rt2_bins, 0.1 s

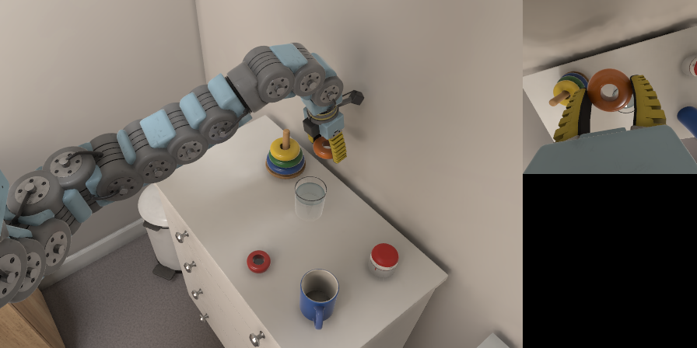R 417 -664 173, 8 -19 -98, -92 -39 0, 65. Base. Camera -307 -343 948, 65 -14 -74, -23 -97 -2

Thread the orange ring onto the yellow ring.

0 139 133 128 128 128 128 83 128 128 128
